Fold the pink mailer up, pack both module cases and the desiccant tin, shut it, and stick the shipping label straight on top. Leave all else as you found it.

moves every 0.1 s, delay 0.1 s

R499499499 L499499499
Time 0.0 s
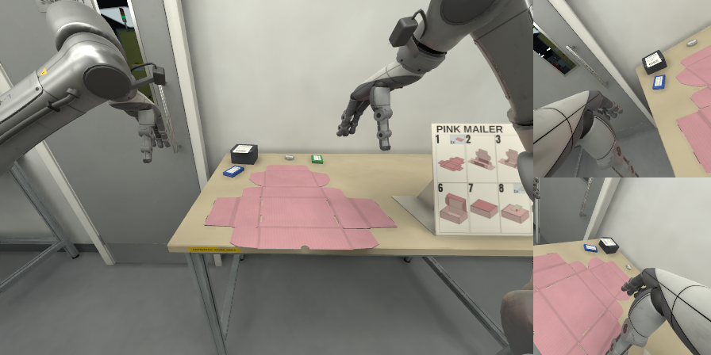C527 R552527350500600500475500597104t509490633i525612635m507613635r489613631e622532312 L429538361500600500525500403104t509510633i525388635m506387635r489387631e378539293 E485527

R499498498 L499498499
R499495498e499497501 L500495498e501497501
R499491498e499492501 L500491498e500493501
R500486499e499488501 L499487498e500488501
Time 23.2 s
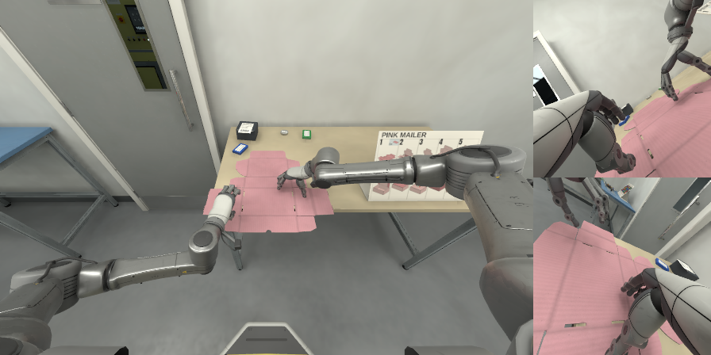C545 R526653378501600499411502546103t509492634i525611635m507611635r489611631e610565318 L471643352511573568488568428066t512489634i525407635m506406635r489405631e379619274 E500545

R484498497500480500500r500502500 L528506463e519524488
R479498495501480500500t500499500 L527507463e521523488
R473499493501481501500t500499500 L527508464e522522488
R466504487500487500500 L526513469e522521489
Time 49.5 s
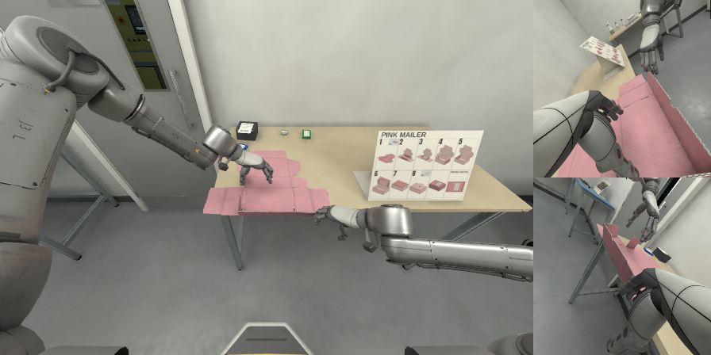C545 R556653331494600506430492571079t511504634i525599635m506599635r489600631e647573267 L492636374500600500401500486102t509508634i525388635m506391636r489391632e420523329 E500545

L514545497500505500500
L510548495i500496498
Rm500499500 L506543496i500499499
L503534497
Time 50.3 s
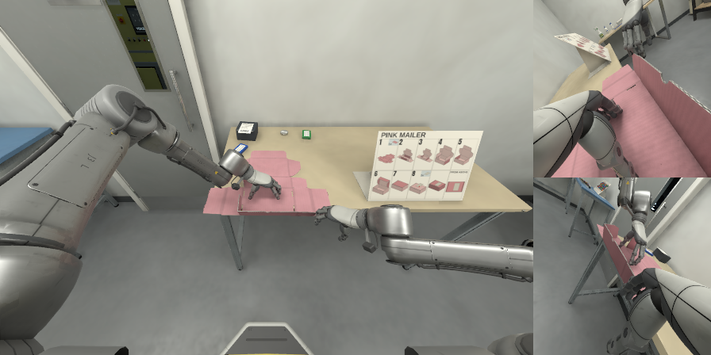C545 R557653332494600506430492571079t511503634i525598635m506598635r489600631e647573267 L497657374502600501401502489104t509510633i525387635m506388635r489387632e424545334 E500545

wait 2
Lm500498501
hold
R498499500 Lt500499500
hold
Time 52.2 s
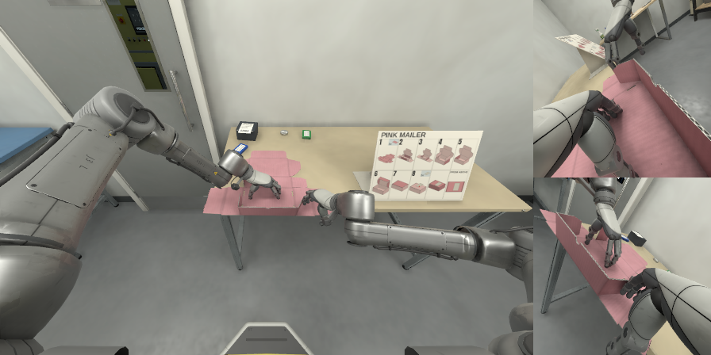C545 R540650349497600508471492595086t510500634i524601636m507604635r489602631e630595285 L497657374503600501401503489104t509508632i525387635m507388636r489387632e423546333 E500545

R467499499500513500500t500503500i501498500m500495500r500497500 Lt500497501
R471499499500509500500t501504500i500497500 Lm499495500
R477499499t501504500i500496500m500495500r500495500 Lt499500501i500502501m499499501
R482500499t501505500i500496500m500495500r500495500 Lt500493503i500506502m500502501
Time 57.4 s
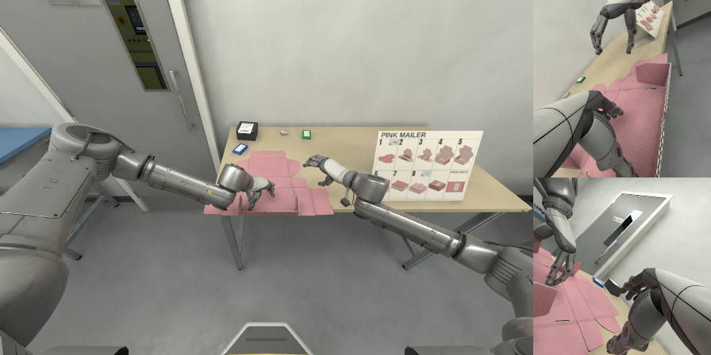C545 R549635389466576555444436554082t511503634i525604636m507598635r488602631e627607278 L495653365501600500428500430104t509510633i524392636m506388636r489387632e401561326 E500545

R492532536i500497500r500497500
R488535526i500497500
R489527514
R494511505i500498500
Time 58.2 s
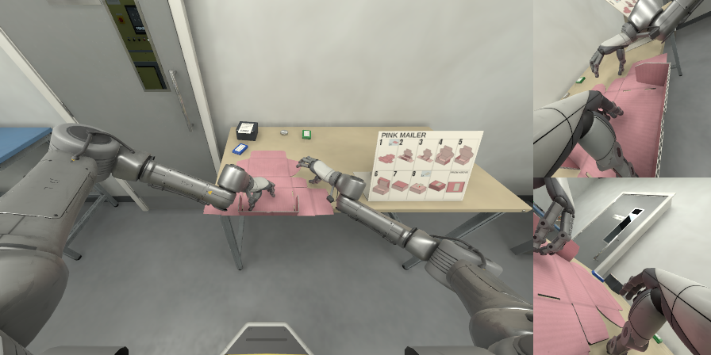C545 R545650403465575556445435552079t511503634i525599635m507598635r488599631e614615285 L495653365501600500428500431104t509510633i524392636m506388636r489387632e401561326 E500545

hold
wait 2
R500498498 L498500498
hold
hold
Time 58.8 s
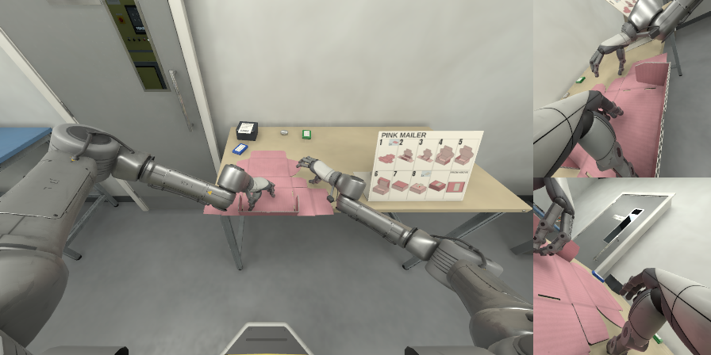C545 R545650403465575556445435552079t511503634i525599635m507598635r488599631e614615285 L495653365501600500428500431104t509510633i524392636m506388636r489387632e401561325 E500545

hold
L500507499
L501513498501499501500
L500513498504499500500
L500507498508499500500
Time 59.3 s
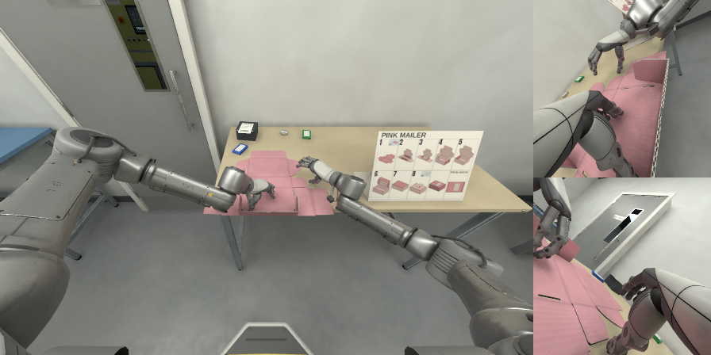C545 R545650403465575556445435552079t511503634i525599635m507598635r488599631e614615285 L495657364500600501428500430104t509510633i524392636m506388636r489387632e401566325 E500545

L499503495512500500500
R499499499 L499501494515500500500
L499501494516500500500
L499501495515500499500
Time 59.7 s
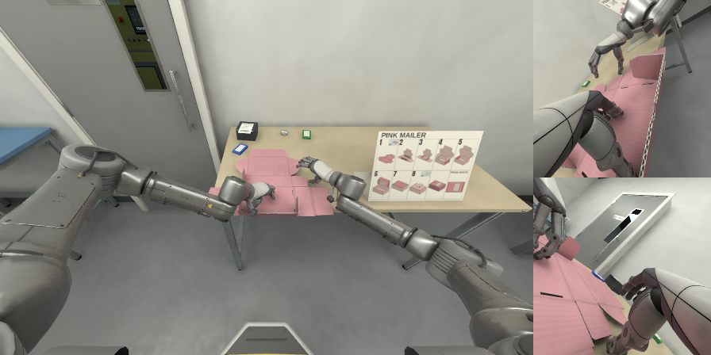C545 R545650403465575556445435552079t511503634i525599635m507598635r488599631e614615285 L495657364499598520428514432104t509511633i524392636m506388636r489387632e397576321 E500545

L499501496510500499500e496517493
Lt500499501
hold
L499502500501500499500
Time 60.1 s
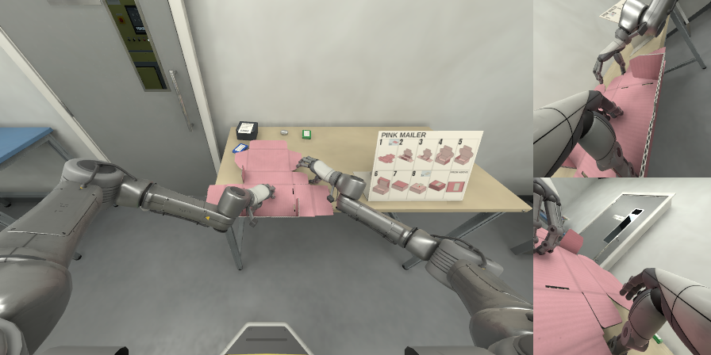C545 R545649403465575556445435552079t511503634i525599635m507598635r488599631e614615285 L495656364499596529428519433104t509510633i524392636m506388636r489387632e397579320 E500545

hold
Lt500499501
R498499499
R490500500
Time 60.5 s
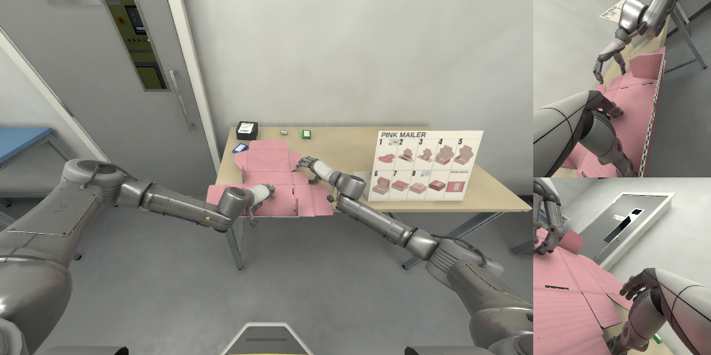C545 R545649403465575556445435552079t511503634i525599635m507598635r488599631e614615286 L495656364499596529428520433104t509510633i524392636m506388636r489387632e397579320 E500545

R481500500 Li501495499
R476499501 Li501494498
R477499500500499500500 L498502499500500499500
R484499499 L499502501495500499500i500499500
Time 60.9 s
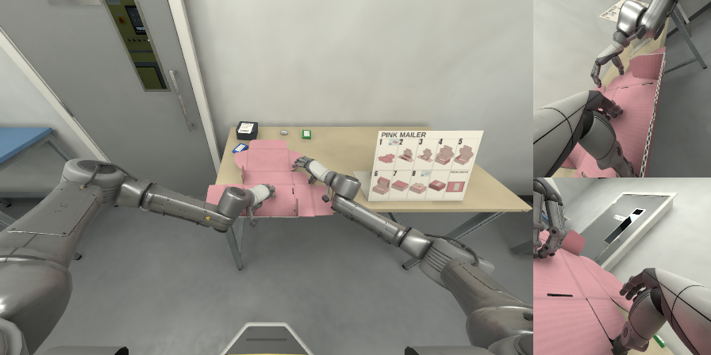C545 R538650404465575556444435552081t511501634i525599635m507598635r488599631e610617288 L495657364499596529428519433104t508513632i525387635m506388636r489387632e396579320 E500545

Rt500503500 L500502503490500499500t501495502
R496499499t501504500 L500503504487500499500t501493502
R497497499t500501500i500499500m500498500r500498500 L500503503486500499500t501491503m500499500
R497491500496501503500t500501500i501500500m500499500r500496500 L499504503486500499500t501490503
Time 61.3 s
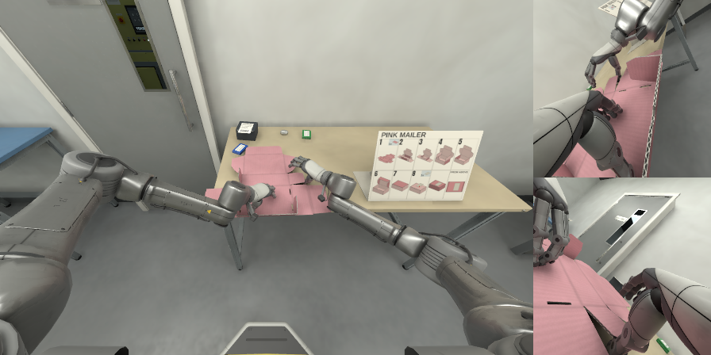C545 R536650403464575555444435551079t511503634i525599635m507598635r488599631e610617288 L495657364499599515428509431104t508515631i525387635m506387635r489387632e399571323 E500545

R496483501492502507500t500501500i500499500r500499500 L499504503487500499500t501490503
R494481504488503510500t500502500r500501500 L499504502492500499500t501490503m501500500
R491483506487503511500t500502500 Lt501494501
R487487507486503511500t500502500 L499506499t500497501
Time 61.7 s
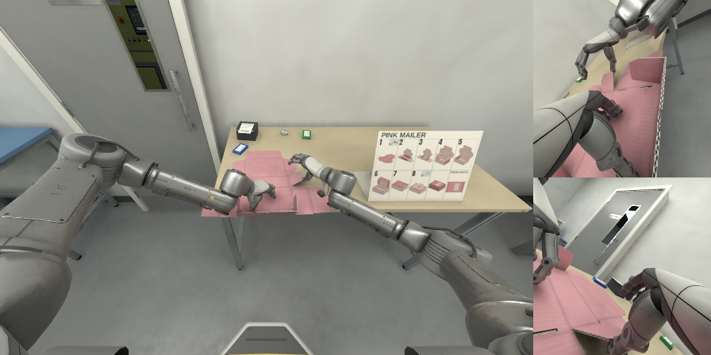C545 R533644405456577546454437562078t511503634i525598635m507597635r488598631e612610294 L495657365501600502428501430103t509506634i525387635m507387634r489387632e401566325 E500545

R484489507485503511500t500501500i500502500m500502500r500502500 Lt500498500
R483493507485503511500t500499501i500503500m500504500r500503500 Lt500499500
R482496507486503511500t500499501m500503500r500503500 Lt500499500m500499501
R483501507486503511500t500499500 Lt500500501
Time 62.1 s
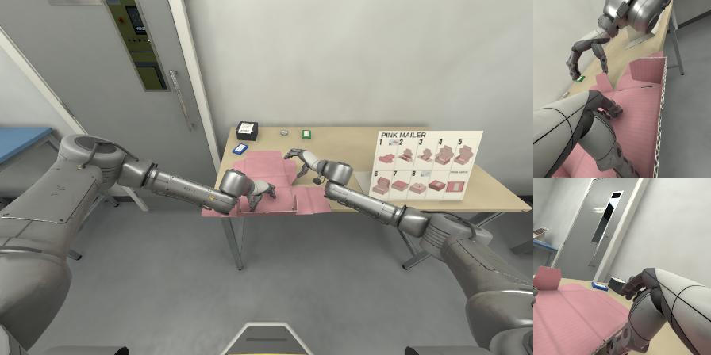C545 R526641407445578531466445576083t511501634i525600636m507600635r488601631e610603301 L496657365501600502429502430104t509507634i525387635m507388634r489387632e401567325 E500545

R483504507486503512500t500498500i500502500m500502500r500503500 Lt500501500m500499502
R484510507486503512500t500497500i500503500m500503500r500503500
R483516506486503511500
R485523506486503511500t500498500 Lt500502499m499497501
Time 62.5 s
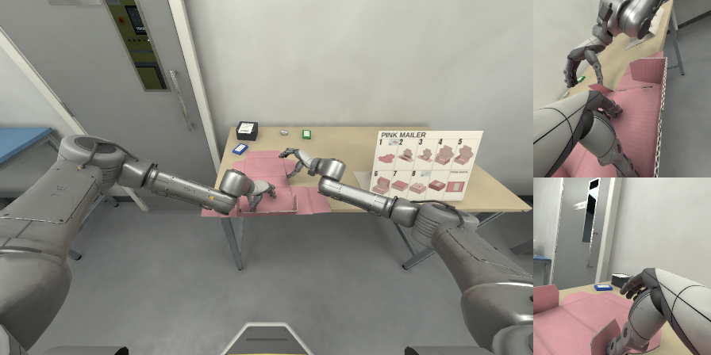C545 R519644410434572518477457587089t510498634i525603636m507603635r488604631e605601307 L496657366501600502429502430104t509508634i525387635m507389635r489387632e401567325 E500545

R489525506487503510500
R495517504491502507500 Lt500502499
Lt500502500m499497501
Rt500501500 Lt500502500m500496501
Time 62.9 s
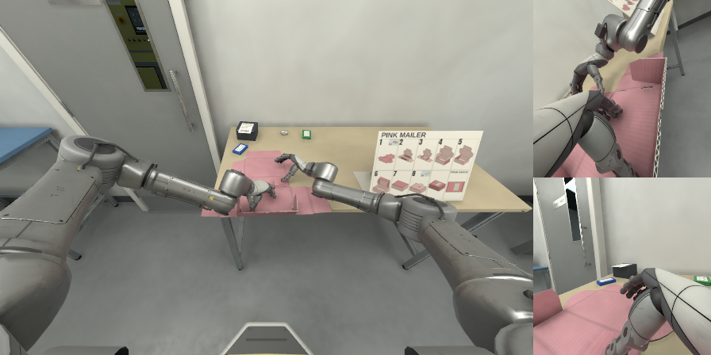C545 R516651411426567510483467593090t510498634i525603636m507603635r488604631e600600311 L496657365501600502428503430104t509509633i525387635m506388635r489387632e401567325 E500545

Lt500502500m500496501
hold
Lm500496500
R498500499502499499500
R493491500503494496500 Lm500495500
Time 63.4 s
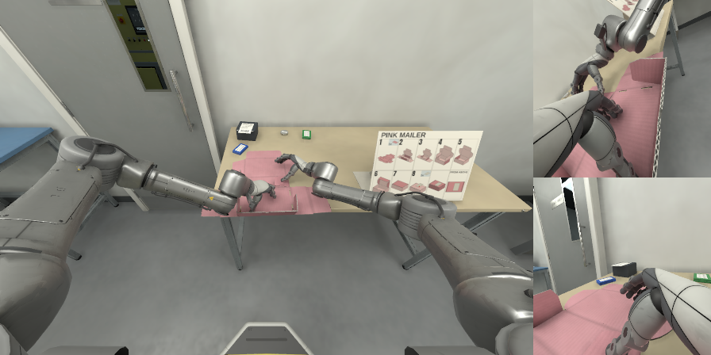C545 R516651411427568510483467593089t510498634i525603636m507603635r488604631e600600311 L496657366501600502428503430104t509511633i525387635m507388635r489387632e401567325 E500545

R489481500505489492500t500501500i500499500m500498500r500498500
R493478500506486490500m500499500r500497500 Lt500499500
R500485496506485489500t500509501i500495501m500497500e496462519 Lm499495500
R505490495506485489500t501521501i499489501m500494500e494467517 Lt500499500m499495500
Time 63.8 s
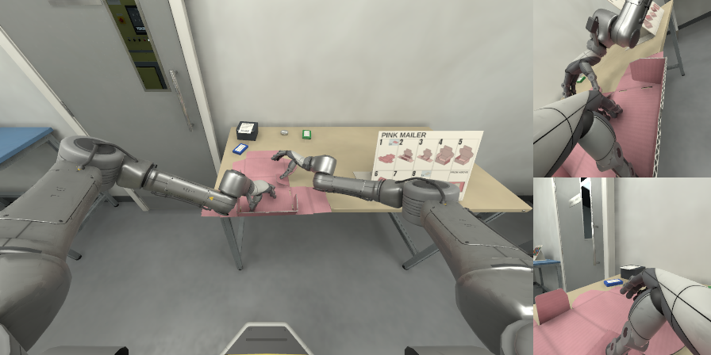C545 R514644411435576504463464586085t510500634i525601636m507602635r488601631e600585318 L496657365501600502428503430104t509510633i525387635m507388635r489387632e401567325 E500545

R505493494506485490500t501523500i499488501m500493500r500498500e492470515 Lt500499500
R505494495506485490500t501526497i499485499m500491499 Lt500498500
R504497495505485489500t498489499i501504499m499500500r500497500 Lm499495500
R503499494505485489500m500503500 Lt500497501
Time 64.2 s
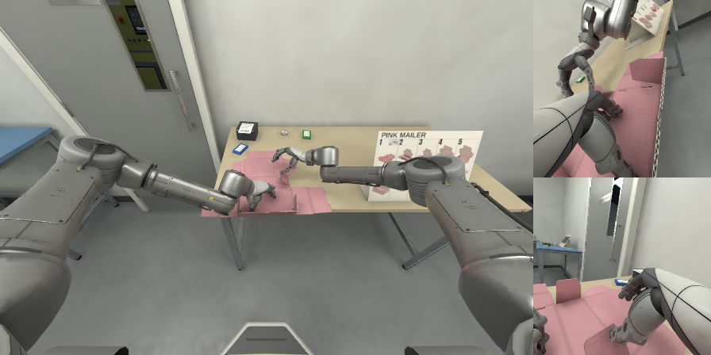C545 R516643409445583499444464574047t515526634i524586636m507593635r488600631e597574323 L496657365501600502428503430104t509510633i525387635m507388635r489387632e401567325 E500545

R503499493505484489500t499491500i501499500m500494501r500489500
R505500493505484490500t500500499i500497499m500495500r500493500 Lt500497501
R506501494505485490500t500499500i500501500m500499500r501500500
R507502494505485489500t500499500i500502500m500501500r500501500 Lt501497500
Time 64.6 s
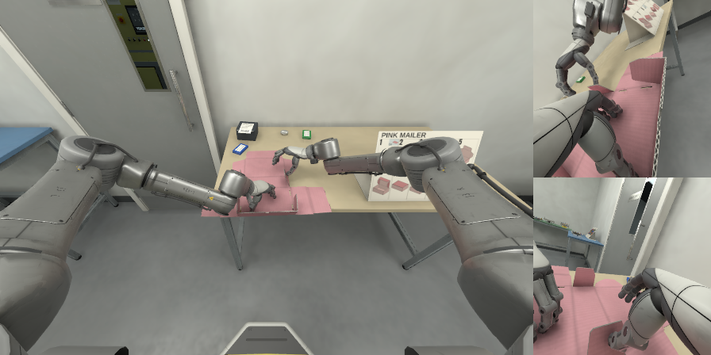C545 R518643406458591495424469557062t512512634i525590635m506590635r488591631e593567327 L496657365501600502428502430104t509509633i525387635m507387635r489387632e401567325 E500545

R507502494505485489500t500502500i500497500m500498500r500497500 Lm499495501
R507503493505485489500t500505500i500497500m500498500
R507504493505485490500t501514499i500493500m500496500r500494500
R507503496505485490500t500502500i500498500r500498500 Lm499494500
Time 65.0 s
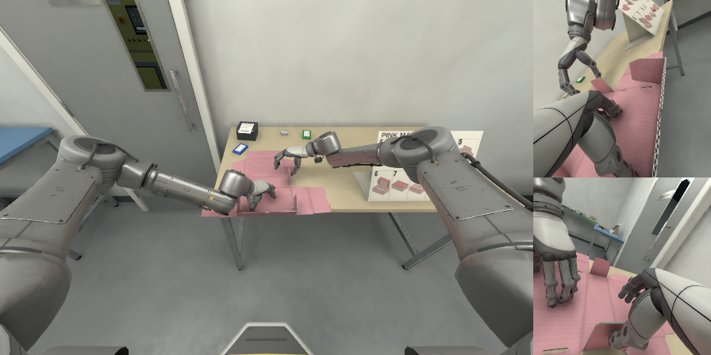C545 R522645403476597495409479535056t513516634i525588636m506589635r489588631e588563329 L496657365501600502428502430103t509507633i525387635m506388636r489387632e401567325 E500545

R506504498505485489500t500501500i500496500m500495500r500496500
R505505500505485489500t500500501i500496500m500495500r500495500
R505505500506486489500t501503500i500495500m500495500r500495500
R505505499506486490500t501504500i500495500m500495500r500495500
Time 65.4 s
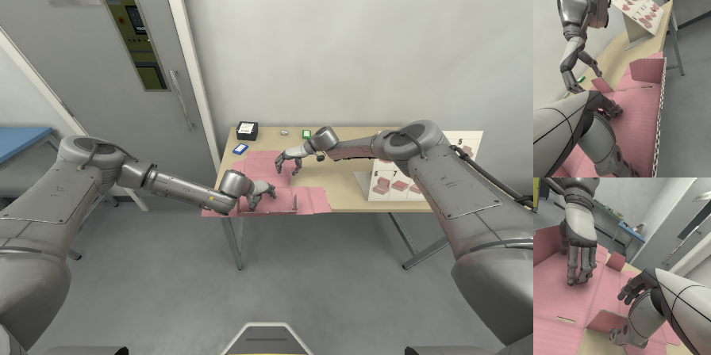C545 R524647403489599498402490516049t513518634i525583636m506584635r489583631e582562331 L496657365501600502428502430103t509506633i525387635m506387635r489387632e401567325 E500545

R505503499505486490500i500498500m500499500
R504503498503491493500t501513498i499493499m500497499
R502501499t500501500i500498500m500498500
R501500499t500506499i500495499m500497500
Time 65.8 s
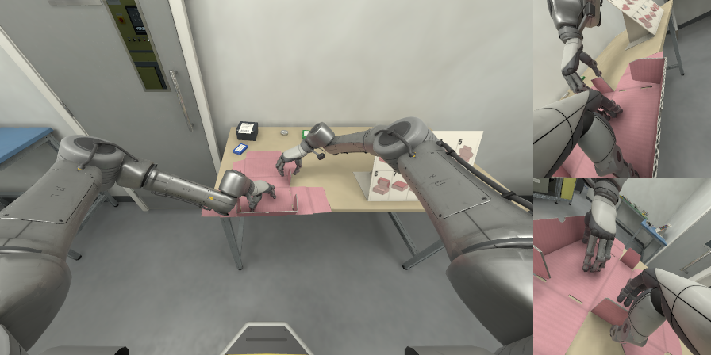C545 R527648403500600504400500500035t515527633i524577635m506580635r489580631e579560332 L496657365501600502428502430104t509506633i525387635m506386635r489387632e401567325 E500545

Rt499495501i501502501m500499501 Lm500496500
Ri500502500
hold
Rt500499500 Lm500497500
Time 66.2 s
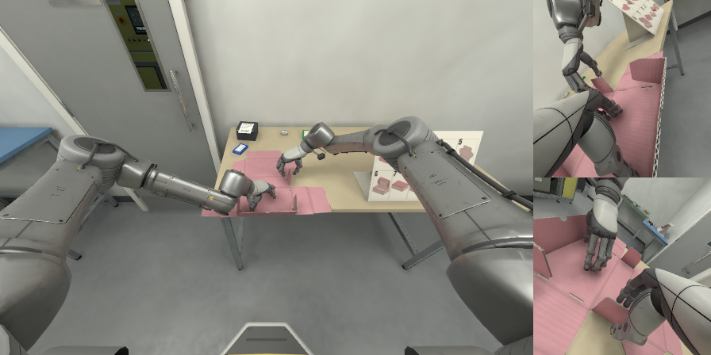C545 R526648403500600504400500501039t514523634i525578635m506578636r489580631e578560332 L496657365501600502429502430104t509506633i525387635m507386635r489387632e401567325 E500545

hold
hold
L500506499498500501500
Lm499497501
Lm499498501
hold
hold
hold
hold
hold
Lm500498501
hold
hold
hold
hold
hold
Lm500499501
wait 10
Rt500502500i500498500m500498499r500497500
Rt500505499
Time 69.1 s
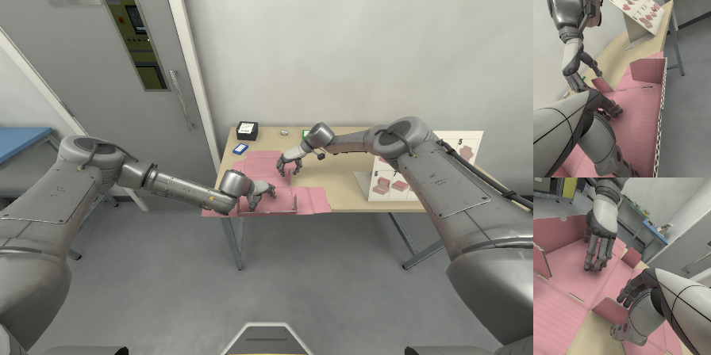C545 R526648403500600504400500501038t514523634i525578635m506578636r489579631e578560332 L496657365501600502429502430104t509507633i525387635m507387635r489387632e401567325 E500545

Rt500501500i500499500r500499500 Lm499499500
Rt500502500r500499500
Rt500506499i500497500m500498500r500497500
Rt500502500i500498500
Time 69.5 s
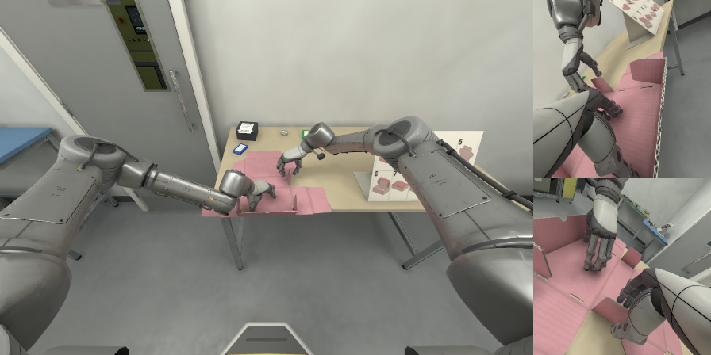C545 R526648403500600504400500501030t515529633i525575635m506575635r489575631e578560332 L496657365501600502428502430104t509507633i525387635m506387635r489387632e401567325 E500545

R501500498500499500500t500502500m500499500
Rt500509498i500495499m500498499 Lm500500501
Rt500501500i500498500m500498500r500497500
R500499499t500501501i500497501m500496501r500495500
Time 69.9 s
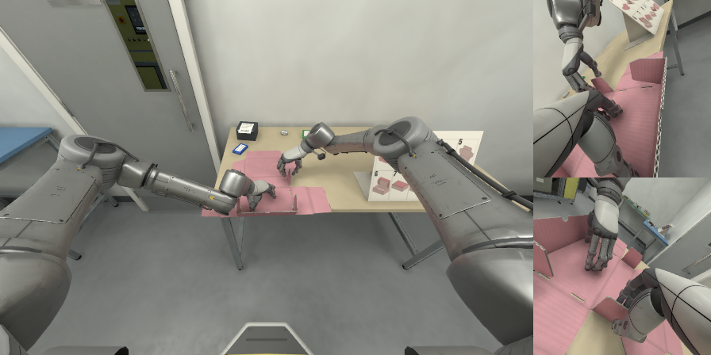C545 R527648403500600504400500500024t516532633i525572635m506573635r489573631e578560332 L496657365501600502428502430104t509507633i525387635m506387635r489387632e401567325 E500545

Rt500499502i500498501r500495500
Rt500502501i500495500m500496500r500495500 Lm500500502
Rt501504500i500494500m500495500r500495500
Rt501505500i500494500m500495500r500495500
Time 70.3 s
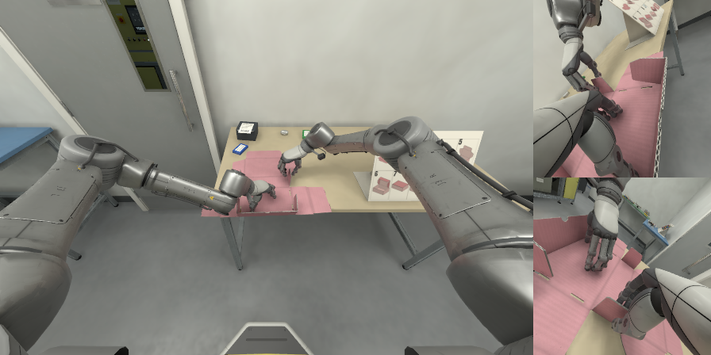C545 R526648403500600504400500500016t516534634i525566636m506567635r489566631e578560332 L496657365501600502429502430103t509507633i525387635m507387635r489387632e401567325 E500545

Rt501505500i500494500m500495500r500495500
Rt501505500i500494500m500495500r500495500
Rt501505500i500494500m500495500r500495500 Lm499500501
Rt501505500i500494500m500495500r500495500
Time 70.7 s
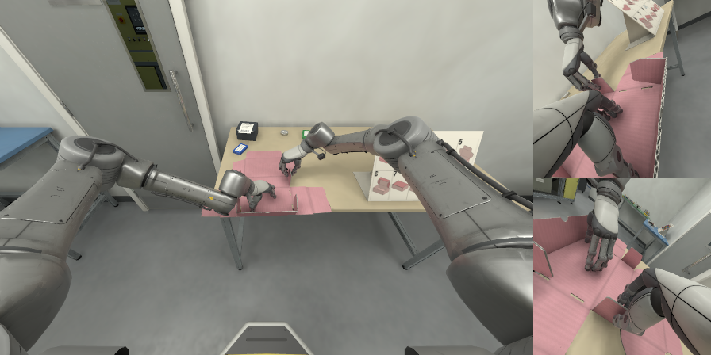C545 R526648403500600504400500500003t517541635i525559636m506561636r489559631e578560332 L496657365501600502428503430103t509507633i525387635m506387636r489387632e401567325 E500545

Rt501505500i500495500m500495500r500495500
Rt500500499i500498500m500495500
Rt501508497i499495498m500499499r500498499
Rt502516494i498491496m500498498r500497499
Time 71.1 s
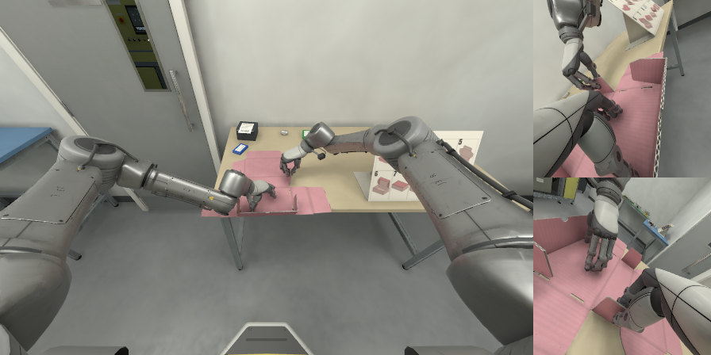C545 R526648403500600504400500500000t517540635i525556636m506557636r489556632e578560332 L496657365501600502428502430103t509507633i525387635m506387636r489387632e401567325 E500545

Rt503523491i498489495m500497497
Rt502521492r500497499
Rt502520492m500496498r500496498
Rt502520492
Rt502520492
Rt502520492r500497499 Lm500499500
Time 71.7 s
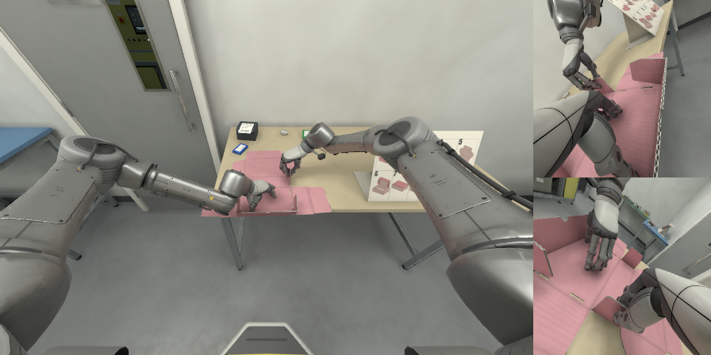C545 R526648403500600504400500500000t517543634i526556636m507558635r488556631e578560332 L496657365502600502428502430103t509507633i525387635m506387635r489387632e401567325 E500545

R501500499t502520492i497488495
Rt502520492
Rt502520492
Rt502520492 Lm500500501
Rt502520492
Rt502520492
Rt502520492
Rt502520492i496488495r500496498
Rt502520492
Rt502520493
R500497495t502520493r501497499
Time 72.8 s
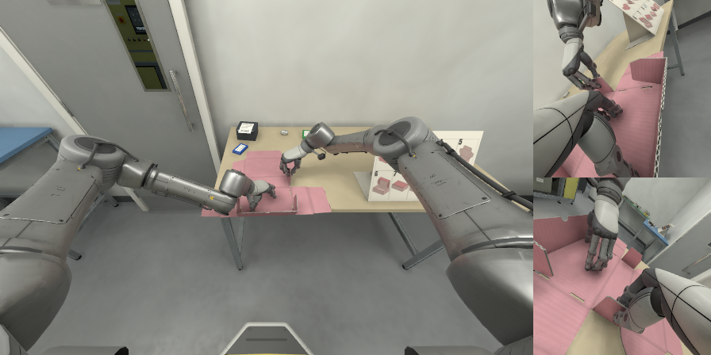C545 R527649403500600504400500500000t517543634i525556636m507558635r488556631e578561332 L496657365501600502429502430103t509506633i525387635m507387635r489387632e401567325 E500545

R500491486502500500500t502520493
R500487477505500500500t502520492
R500488471509500501500t502520492m500497499
R500490469513500501500t502520492
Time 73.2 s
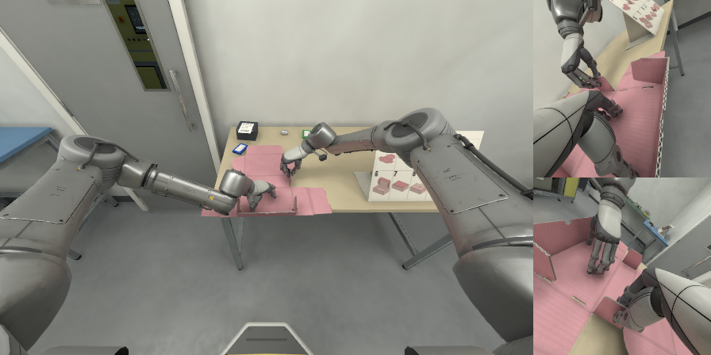C545 R527645396501599511400501500000t517542635i525556636m507557635r489555631e589551329 L496657365501600502428502431103t509507633i525387635m509388635r489387632e401567324 E500545

R500494468515500501500t502521492 Lm497499502
R499498468516500501500t502521492 Lm496499502
R498503469517499502500t502521491
R499508470517499502500t502521491 Lm496500501
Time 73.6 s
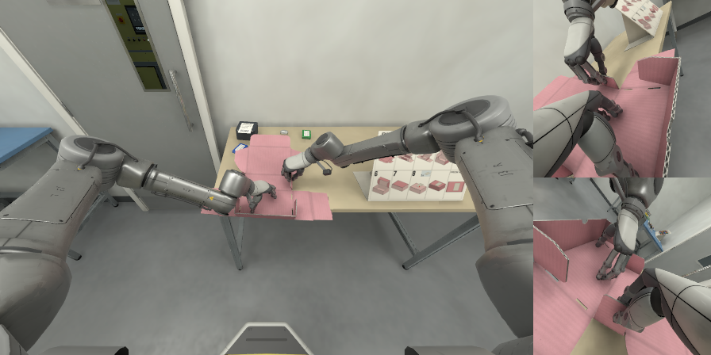C545 R527644387500594534400500501000t517542635i525557636m507557635r489554631e604548322 L496657365502600502428503431103t509506633i525387635m508387636r489387632e401567325 E500545

R499515470515499501500t502520492
R500517475511499501500t502520492m499497498
R500514486506499501500t502520492
Rt502519492 Lm497502500
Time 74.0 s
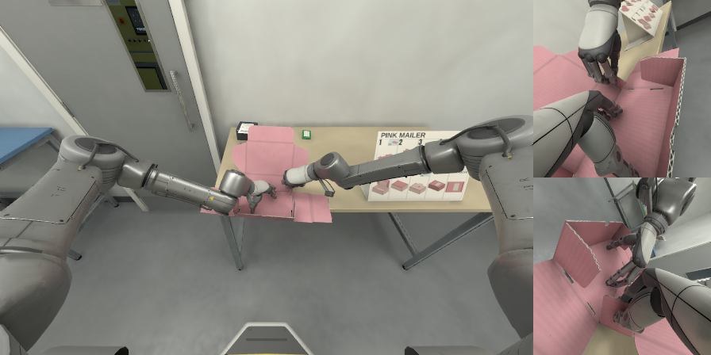C545 R527647379498586551400498500000t517543634i525558636m506556634r489554631e613555318 L496657366501600502428502431103t509506633i525387635m506385636r489387632e401567326 E500545

Rt502519493
Rt502519493 Lm497503501
Rt502519493
Rt502519493
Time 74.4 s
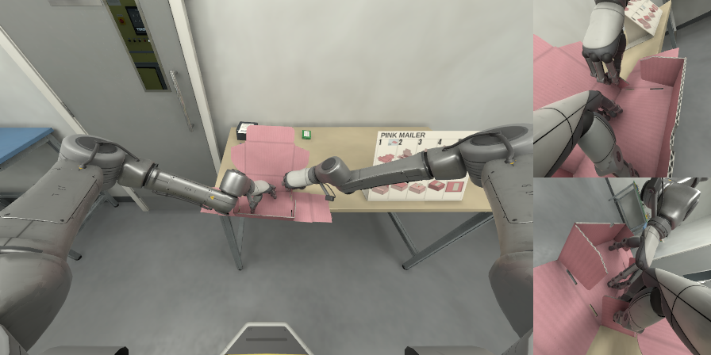C545 R527647379498586551400498500000t517543634i525558636m506556634r489554631e614556317 L496657366501600501428502431104t509506633i525387635m506386635r489387632e401567326 E500545

Rt502519492 Lm498504501
Rt502519492
Rt502519492
Rt502519493 Lm498505501
Rt502519493 Lm498505502
Rt502519493
Rt502519493
Rt502519493 Lm498506502
Rt502519493
Rt502519493 L497506500
Rt502519493
Rt502519493 Lm499507501
Rt502519493
Rt502519493
Rt502519493 Lm499507502
Rt502519493
Rt501519493 Lm499508502
Rt501519493
Rt501519493
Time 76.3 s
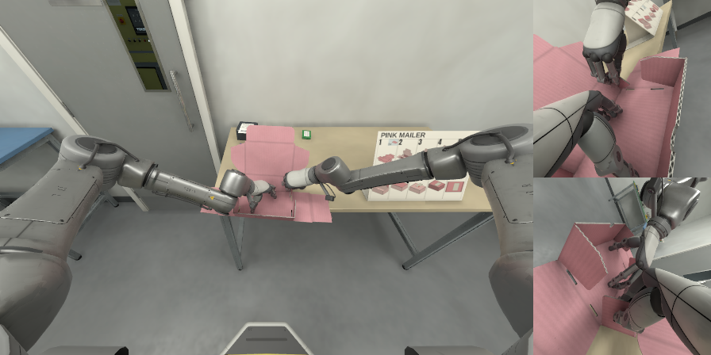C545 R527647379498586551400498500000t517544634i525558636m506557634r489554631e614556317 L496657366501600502428502430103t509506633i525387635m506387635r489387632e401567326 E500545

Rt501519493
Rt501519493
Rt501519492m500498499 Lm498509501
Rt501519492
Rt501519493
Rt501518493
Rt501518493 Lm499509502
Rt501519493
Rt501519493
Rt501519493
Rt501519493
Rt501519493 Lm499509502
Rt501519493
Rt501519493
Rt501519493
Rt501519493
Rt501519493
Rt501519493
Rt501518493
Rt501518493
Rt501519493
Rt501519493
Rt501518493i497485494
Rt501518493
Rt501518493i498485494
Rt501518493
Rt501518493
Rt501518493 Lm499510502
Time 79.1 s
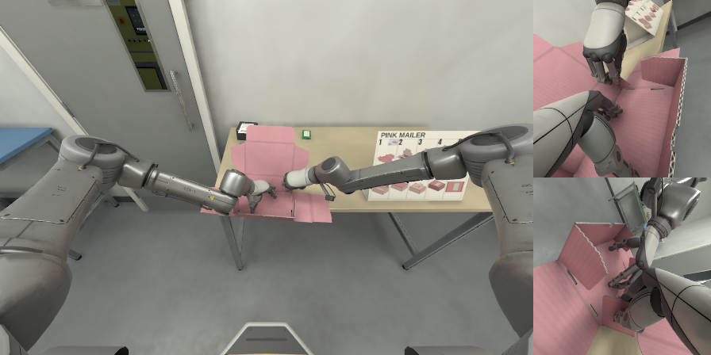C545 R527647379498586551400498500000t517543634i526558636m506557634r489554631e614556317 L496657366501600502428502431103t509506633i525387635m506387635r489387632e401567326 E500545

Rt501519493
Rt501519493
Rt501519493
Rt501519493
Rt501519493
Rt501519493
Rt501519493
Rt501519493
Rt501519493m500498500r500498499
Rt501519493
Rt501519492
Rt501519493m500498499
Rt501519493 Lm499509501
Rt501519493
Rt501519493
Rt501519493i496484493
Rt501519493
Rt501519493
Rt501519493 Lm499509502
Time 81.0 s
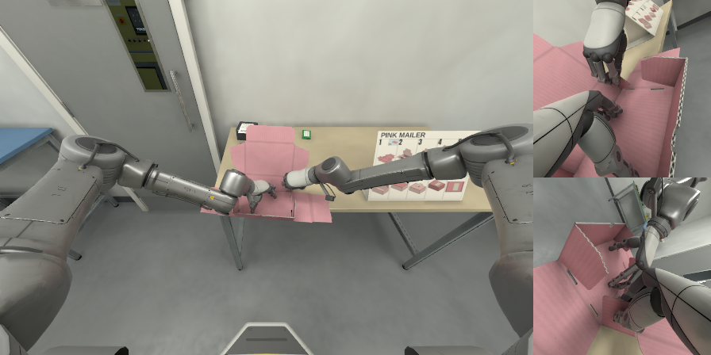C545 R527647379498586551400498500000t517544634i524558636m506557634r489554631e614556317 L496657366501600502428502430103t509506633i525387635m506387635r489387632e401567326 E500545

Rt501518493
Rt501518493
Rt501518493i498485494
Rt501518493
Rt501518493
Rt501518493
Rt501518493
Rt501518493
Rt501518493i496484493
Rt501518493m500497499
Rt501518493
Rt501518493
Rt501518493
Rt501518493
Rt501518493
Rt501518493
Rt501518493
Rt501518493m500497498
Rt501518493
Rt501518493
Rt501518493
Rt501518493
Rt501518493
Rt501518493r500499500
Rt501518493
Rt501518493
R500507497499501499500t501518493r500498499
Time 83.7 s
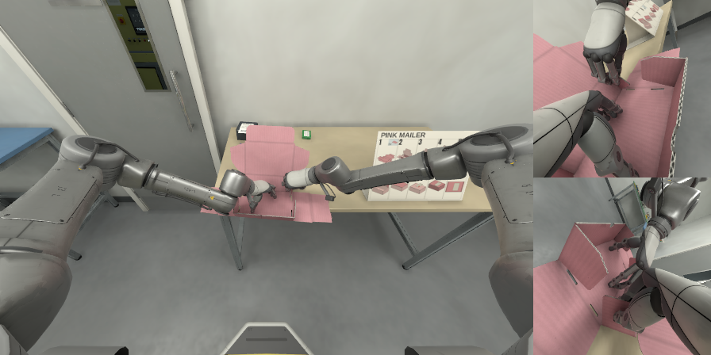C545 R527647379498586551400498500000t517544634i524558636m506557634r489554631e614556317 L496657366501600502428502430103t509506633i525387635m506387635r489387632e401567326 E500545

R501509492499505499500t501518493
R502510488499508500500t501518493i498485494
R502511486499509500500t501518493
R502509487499508500500t501518493
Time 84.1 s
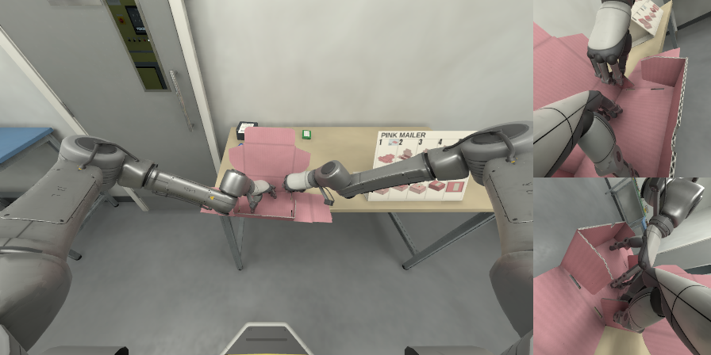C545 R527649375504586550401498510000t517543634i525557636m506557634r489556632e614555317 L496657365501600502428502430103t509506633i525387635m507388635r489387632e401567325 E500545

R501506491t501519493
Rt501519493m500497499
Rt501520492i497488495r500495498
Rt502520492
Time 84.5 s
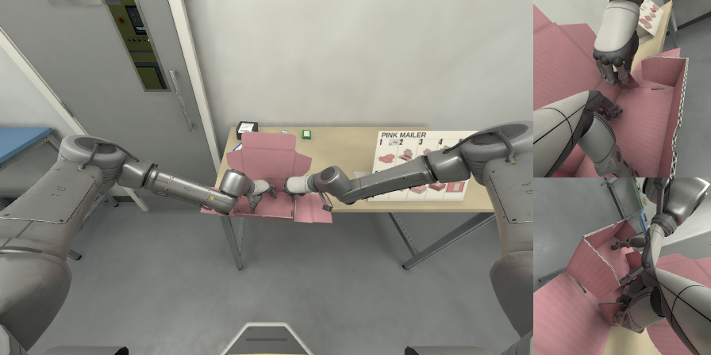C545 R528650373505586550401498513000t517542634i525556636m507557634r489557632e614555316 L496657365502600502428502431103t509506633i525387635m507388635r489387632e401567325 E500545

Rt502520492
Rt502520492
Rt502520492
Rt502520492
Rt502520492
Rt502520492
Rt502520492
Rt502520492
Rt502520492
Rt502520492 Lm498508501
Rt502520492r500494497
Rt502520492
Rt502520492 Lm498507502
Rt502520492r500495498
Rt502520492
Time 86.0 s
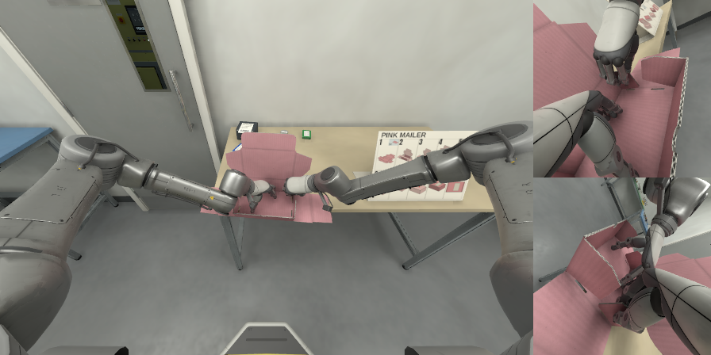C545 R528650373505586550401498512000t517542634i526556636m507557634r488557631e614555316 L496657365502600502428502431103t509506633i525387635m506388636r489387632e401567325 E500545

Rt502520492
Rt503520492
Rt503520492 Lm497507502
Rt503520492
Rt503520492
Rt503520492
Rt503520492
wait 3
Lm498506501
hold
hold
R500505497
R500509496
R501509496
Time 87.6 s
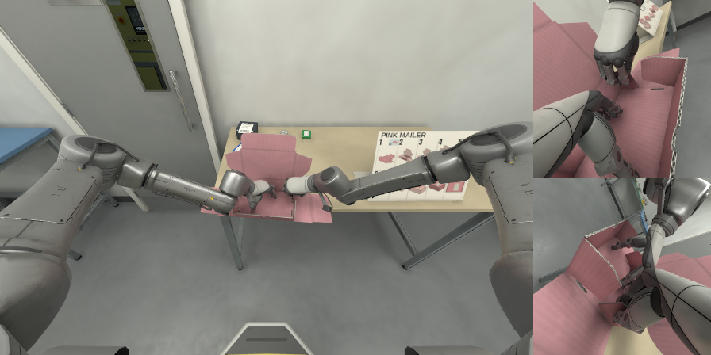C545 R528651373505586550401498512000t517543634i526556636m507557634r488557631e614556316 L496657365501600502428502431103t509506633i525387635m506387635r489387632e401567325 E500545

hold
R501505498
hold
hold
hold
hold
hold
Rr501494497
hold
Lm499506502
Rr500495498
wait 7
Lm498506501
hold
hold
hold
